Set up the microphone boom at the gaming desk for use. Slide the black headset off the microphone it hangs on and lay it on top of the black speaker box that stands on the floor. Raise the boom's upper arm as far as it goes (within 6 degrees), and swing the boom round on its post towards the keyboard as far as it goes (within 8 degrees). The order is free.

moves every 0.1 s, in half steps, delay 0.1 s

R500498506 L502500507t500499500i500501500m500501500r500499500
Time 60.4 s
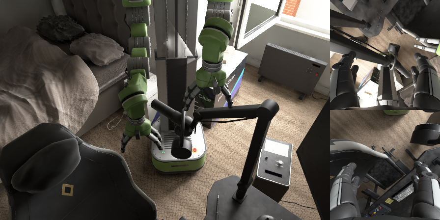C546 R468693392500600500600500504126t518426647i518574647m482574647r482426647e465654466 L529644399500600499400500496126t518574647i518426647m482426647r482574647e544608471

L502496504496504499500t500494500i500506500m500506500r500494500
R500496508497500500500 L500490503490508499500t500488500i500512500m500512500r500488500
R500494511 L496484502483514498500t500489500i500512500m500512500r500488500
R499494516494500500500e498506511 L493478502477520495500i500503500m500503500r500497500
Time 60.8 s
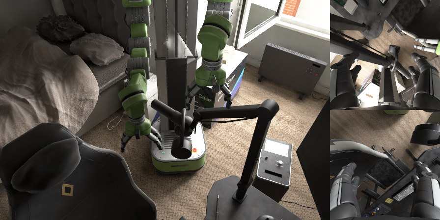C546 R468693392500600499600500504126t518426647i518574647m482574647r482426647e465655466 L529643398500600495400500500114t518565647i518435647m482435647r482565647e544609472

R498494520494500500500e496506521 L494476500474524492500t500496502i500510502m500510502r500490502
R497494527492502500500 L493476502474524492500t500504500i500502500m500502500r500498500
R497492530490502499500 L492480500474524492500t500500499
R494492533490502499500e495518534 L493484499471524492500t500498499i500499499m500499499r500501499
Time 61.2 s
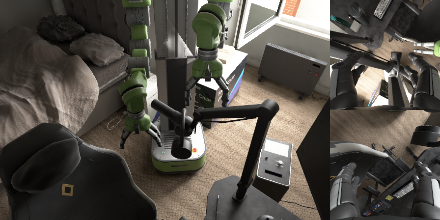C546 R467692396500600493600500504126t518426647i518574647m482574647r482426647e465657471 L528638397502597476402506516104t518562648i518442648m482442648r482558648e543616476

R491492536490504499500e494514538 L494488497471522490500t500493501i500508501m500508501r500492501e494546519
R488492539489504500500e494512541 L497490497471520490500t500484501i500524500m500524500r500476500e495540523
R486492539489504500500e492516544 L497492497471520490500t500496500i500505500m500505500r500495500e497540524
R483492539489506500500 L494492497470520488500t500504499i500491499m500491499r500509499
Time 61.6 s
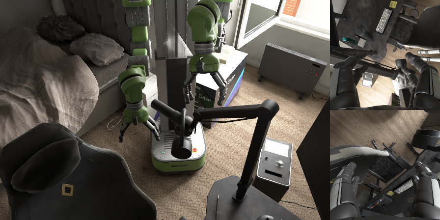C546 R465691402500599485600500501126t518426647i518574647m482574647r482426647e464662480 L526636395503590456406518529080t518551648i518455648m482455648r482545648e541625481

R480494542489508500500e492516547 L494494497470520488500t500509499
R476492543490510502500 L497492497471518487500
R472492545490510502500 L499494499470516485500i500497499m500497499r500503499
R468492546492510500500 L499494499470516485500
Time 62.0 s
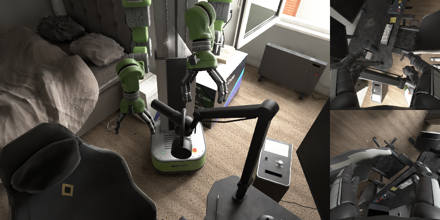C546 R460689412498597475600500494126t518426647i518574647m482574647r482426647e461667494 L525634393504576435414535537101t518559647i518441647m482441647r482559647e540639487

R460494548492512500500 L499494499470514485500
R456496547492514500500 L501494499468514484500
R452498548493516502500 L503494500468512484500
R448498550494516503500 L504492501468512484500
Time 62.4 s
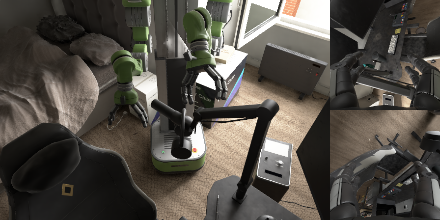C546 R452688420496595469599499486126t518426647i518574647m482574647r482426647e459671502 L525633392504562422422551536101t518559647i518441647m482441647r482559647e540648490

R444498551494516503500 L503492500470512483500
R439498550496518502500 L503492500468510481500
R431498550496520502500 L504490501467508483500
R425500550497520503500 L504490501468508484500
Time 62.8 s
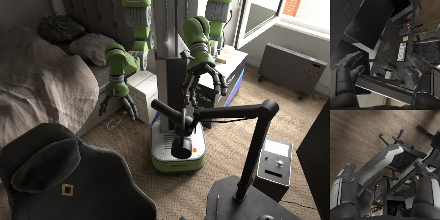C546 R439688430491593465597499474126t518426647i518574647m482574647r482426647e456675511 L525630392504542409432567529101t518559647i518441647m482441647r482559647e541660496

R420500554497522503500 L504488501468508481500
R418500555499522501500 L506486503468508481500
R417500556499524501500 L504486504467506483500
R415500555499524501500 L504486507467506483500
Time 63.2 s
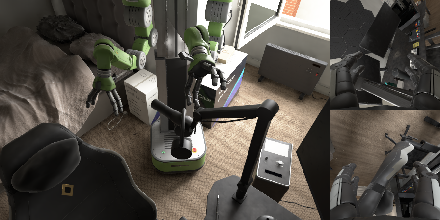C546 R422688441485592465592499460126t518426647i518574647m482574647r482426647e453678518 L526627391502520402443581515101t518559647i518441647m482441647r482559647e542670501

R413500555500524503500 L504488507468506481500
R411502557501524501500 L506488508468506481500
R408502557501526501500 L505490510465504481500
R406502557500526503500 L503488511465504481500
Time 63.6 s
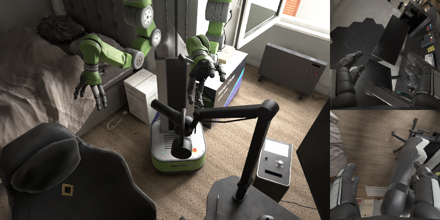C546 R403688452479592467583499444126t518426647i518574647m482574647r482426647e449679522 L526624392499497400454589498101t518559647i518441647m482441647r482559647e545679506

R407504555500524503500 L502488513468504481500
R410506552500524503500 L505488515468504481500
R411506554501524501500e472496504 L505490518467504480500
R411502557501524501500 L505490521465504481500
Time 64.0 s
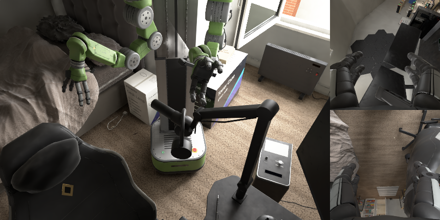C546 R383690464473592472572500431126t518426647i518574647m482574647r482426647e444680523 L526621395495475403467592478102t518559647i518441647m482441647r482559647e548686510

R417500556499524501500 L506492522468504481500
R420502556499524501500 L505494524468502481500e515516522
R422502553500522503500 L506492525467502480500
R427502552501520501500 L504494528468502478500
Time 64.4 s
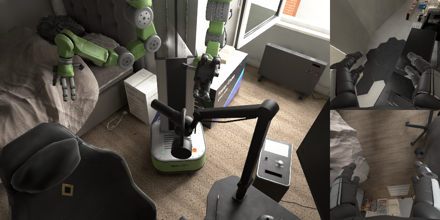C546 R365690475469592476559499420126t518426647i518574647m482574647r482426647e436679524 L526619400488455412479588458102t518559647i518441647m482441647r482559647e551691515

R434502547501518501500 L505496530468502478500
R439502544500516503500 L507496531468502478500e515498519
R446502540500516503500 L508500532470502477500e513506512
R454500537500514503500 L505502535471502475500
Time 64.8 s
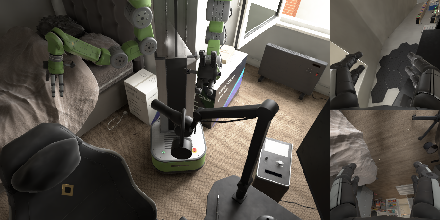C546 R349692486466592481547500412126t518426647i518574647m482574647r482426647e427678525 L527618407477437426493577437102t518559647i518441647m482441647r482559647e555692521

R463500531500512500500 L505506535471502475500
R468498525500510500500 L505506535471502475500
R477500519 L505510535471500475500
R485500513500504503500 L507512537472500474500
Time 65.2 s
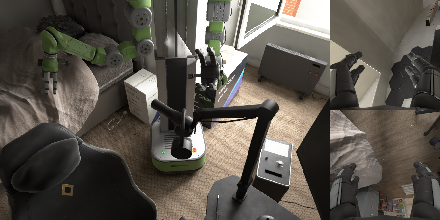C546 R342692491465592484542500409126t518426647i518574647m482574647r482426647e423677526 L527619413465430437504566425102t518559647i518441647m482441647r482559647e557694522

R493498507 L510512536472500474500
L510512536474498473500
L510516534474498473500
L510518534475498471500
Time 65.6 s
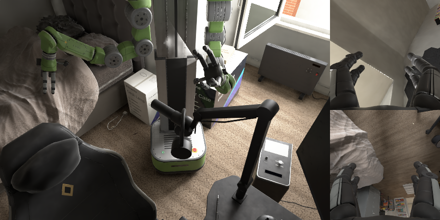C546 R341692492464592484540500409126t518426647i518574647m482574647r482426647e422677526 L527622421452428450516548414102t518559647i518441647m482441647r482559647e559697523

L512522534476498472500
L514522535476498472500
L515522533476498470500
L517522532478496468500
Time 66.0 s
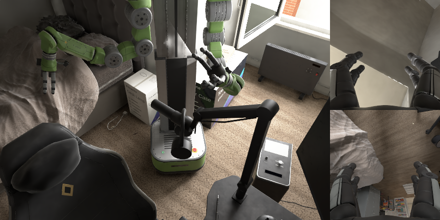C546 R341692492464592484540500409126t518426647i518574647m482574647r482426647e422677526 L529628428438432461526529408102t518559647i518441647m482441647r482559647e562698523

L518526531479496470500
L519530529479498470500
L519530529479498470500
L522532529481498468500
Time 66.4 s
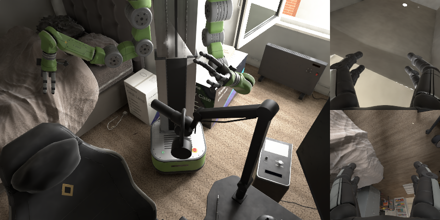C546 R341692492464592484541500409126t518426647i518574647m482574647r482426647e422677526 L532634434425442469533508406102t518559647i518441647m482441647r482559647e565699523

L525538529481498468500
L528544529482500467500
L528550529483502465500
L528556532485504467500
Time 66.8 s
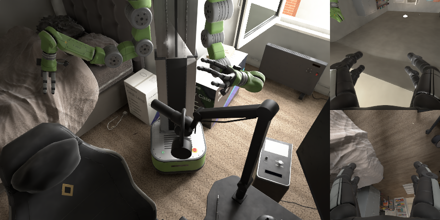C546 R341692492464592484541500409126t518426647i518574647m482574647r482426647e422677526 L537643440413458474533488407102t518559647i518441647m482441647r482559647e568699523

L528568532490508466500
L528576529499514466500
L523578522509518470500
L519574512518520475500
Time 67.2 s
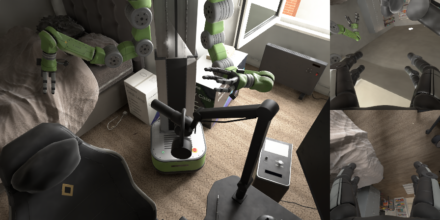C546 R341692492464592484541500409126t518426647i518574647m482574647r482426647e422677526 L542659446404479482523477405102t518559647i518441647m482441647r482559647e571700522

L513568504523518478500
L510560498528514479500
L506546497526510484500
L500532497521508487500
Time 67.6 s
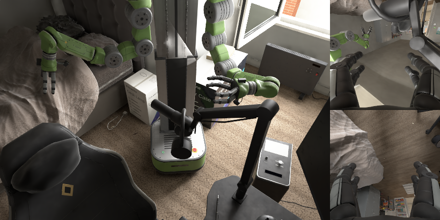C546 R341692492464592484541500409126t518426647i518574647m482574647r482426647e422677526 L544673446401495491510492401102t518559647i518441647m482441647r482559647e574699518

L499518499514504491500
hold
hold
hold
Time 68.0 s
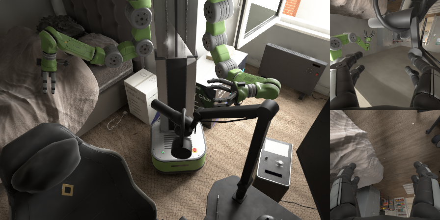C546 R341692492464592484540500409126t518426647i518574647m482574647r482426647e422677526 L544677445400501493507500400102t518559647i518441647m482441647r482559647e575698516

hold
hold
R503496503 L503498506
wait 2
R502498504
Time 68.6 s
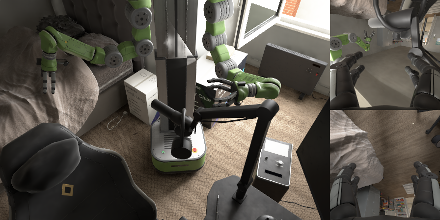C546 R341692492464592484540500409126t518426647i518574647m482574647r482426647e422677526 L544677446400501493507500400102t518559647i518441647m482441647r482559647e575698517

L501498501
hold
R503504503e500504500 L501504501e500500497
R503514503e500514500 L503514503e500510497
R501526501e500526500 L502526504e500522497
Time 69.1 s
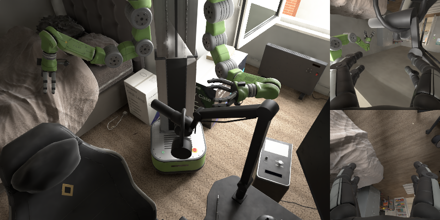C546 R341693492464592484541500409126t518426647i518574647m482574647r482426647e422678526 L544677446400501493507500400102t518559647i518441647m482441647r482559647e575698517

R501536501e500534500 L502536504e499530499
R501538501e503534500 L501540501e500532500
R503534503e503532500 L501536501e500532497
R502530504e500532500 L501532501e501530499
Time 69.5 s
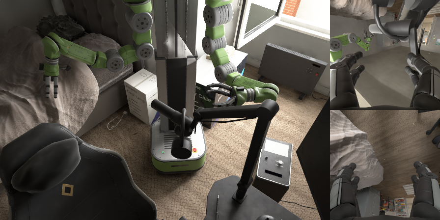C546 R341700492464592484540500409126t518426647i518574647m482574647r482426647e423684526 L544685446400501493507500400102t518559647i518441647m482441647r482559647e574704517

R500526503e499530499 L502528504e500530497
R500528503e499530499 L502530504e501530499
R501528501e499530499 L503528503e501530499
R501530501e500530500 L501530501e501530496
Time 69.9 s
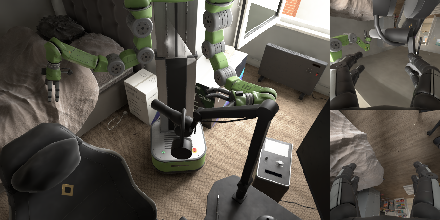C546 R341707492464592484540500409126t518426647i518574647m482574647r482426647e423691526 L544692446400501493507500400102t518559647i518441647m482441647r482559647e574710517

R501530501e500530500 L501530501e500530497
R503530503e500530500 L501530501e500530497
R503526503e499530499 L503528503e501528499
R503528503e499530499 L502530504e500530497
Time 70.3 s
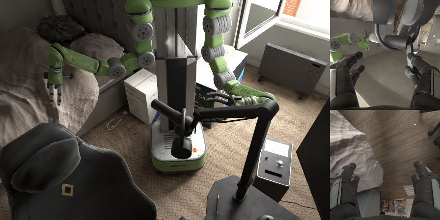C546 R341714492464592484540500409126t518426647i518574647m482574647r482426647e423699526 L544699446400501493507500400102t518559647i518441647m482441647r482559647e574718517

R500528503e499530499 L500530503e501530499
R501530501e499530499 L500530503e500530497
R501528501e499528499 L501528501e501530496
R501528501e500530500 L503530503e501530496
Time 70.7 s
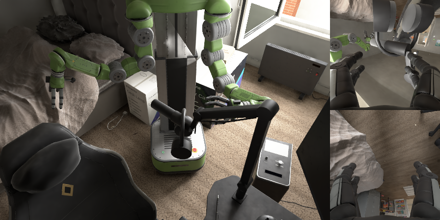C546 R341720492464592484540500409126t518426647i518574647m482574647r482426647e423704526 L544704446400501493507500400102t518559647i518441647m482441647r482559647e574723517

R501528501e499530499 L503530503e500530497
R502528504e499530499 L501528501e500530497
R502528504e500530500 L500528503e501530496
R501528501e499530499 L500528503e500530497
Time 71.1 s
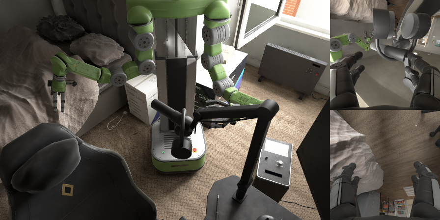C546 R341726492464592484540500409126t518426647i518574647m482574647r482426647e423710526 L544711446400501493507500400102t518559647i518441647m482441647r482559647e574730517

R501530501e499530499 L503532503e500530497
R501528501e500530500 L503530503e501530496
R501530501e500530500 L501530501e501530499
R501526501e499528499 L501526501e500528497
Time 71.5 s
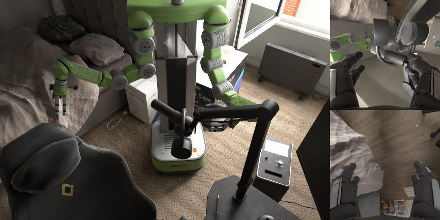C546 R341733492464592484540500409126t518426647i518574647m482574647r482426647e423716526 L544717446400501493507500400102t518559647i518441647m482441647r482559647e574736517

R503528503e497530500 L500528503e500528497
R502526504e497530500 L500528503e500528497
R500528503e500528500 L501530501e500530497
R501528501e500526500 L503528503e501530496
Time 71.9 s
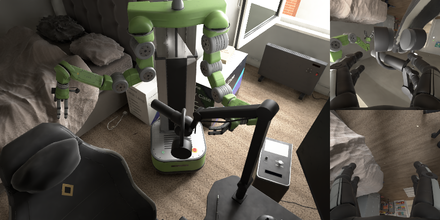C546 R341739492464592484541500409126t518426647i518574647m482574647r482426647e423723526 L544723446400501493507500400102t518559647i518441647m482441647r482559647e574742517

R501528501e500528500 L503528503e500530497
R501528501e499530499 L501528501e501528499
R501524501e496528499 L501526501e500526497
R501518501e496524499 L500520503e501526496
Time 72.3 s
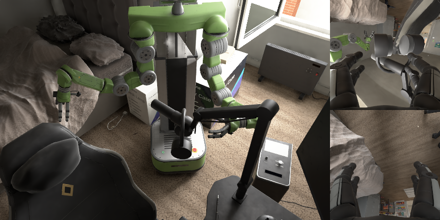C546 R341745492464592484540500409126t518426647i518574647m482574647r482426647e423729526 L544730446400501493507500400102t518559647i518441647m482441647r482559647e574749517

Re496514499 Le501518496
hold
hold
Re500500500 Le500500497
